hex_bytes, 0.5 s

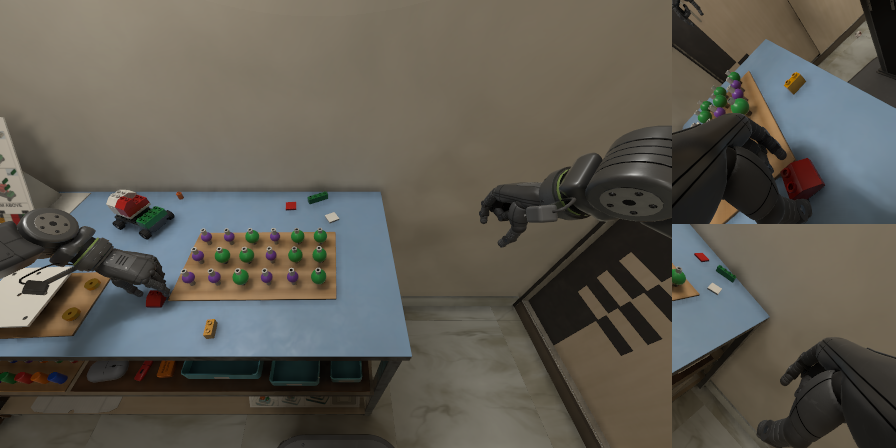R 270 322 299, 1 100 0, -17 1 98, 26, tips 13 13 105, 13 66 105, 5 37 62, -8 33 56, -18 33 50. L -393 498 276, 1 100 0, -100 1 1, 29, tips 12 -10 104, 12 -69 105, 5 -36 62, -8 -33 55, -18 -32 50. Base. Head 0 46. Camera 526, 0 72 70, 100 0 0

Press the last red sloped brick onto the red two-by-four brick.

800800800800800800AE48008008008008008008008008008008008008008008007FF806818800800800B067FF7B08007FB8387FE800800800800800800800800800800800800800800
